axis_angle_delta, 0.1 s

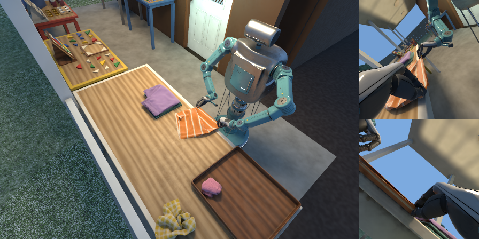R 464 -113 814, 93 10 -37, 36 3 93, 0, tips 16 40 126, 21 54 127, 4 52 125. L 469 157 834, 4 -25 -97, -17 95 -25, 0, tips 14 -44 124, 20 -42 123, 9 -56 129. Base. Camera 1286 649 1970, -40 -49 -77, -80 60 4

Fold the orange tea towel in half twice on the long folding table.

right position: 0.1 -0.4 0.0; rotation: -0.55 -0.53 -0.64 0.5; thumb: -0.1 0.5 -0.1; index: 0.0 -0.5 -0.2; middle: 0.0 0.0 0.0
left position: 0.0 0.1 0.0; rotation: 0.90 -0.20 0.38 0.2; thumb: 0.5 -2.8 -1.3; index: -0.2 1.3 -0.7; middle: -0.4 1.6 -0.8
base: 0.0 0.0 0.0
